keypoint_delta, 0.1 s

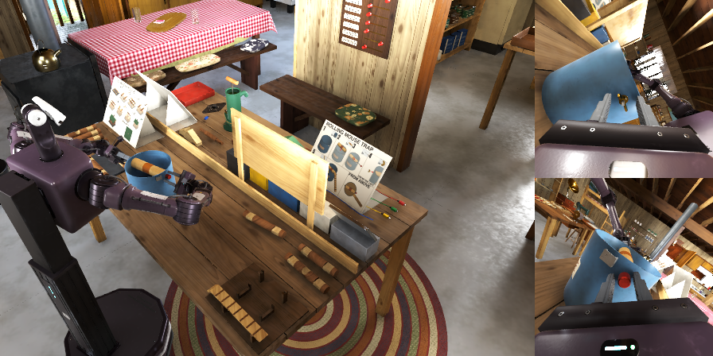R -473 1188 1486, -86 0 52, 40 -63 66, 33. L -682 1186 1615, 85 0 -52, -25 -88 -41, 45. Base. Camera 1339, -1 63 78, 100 1 0

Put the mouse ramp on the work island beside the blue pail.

R507499495501501500501500500 L494500504 B500500500
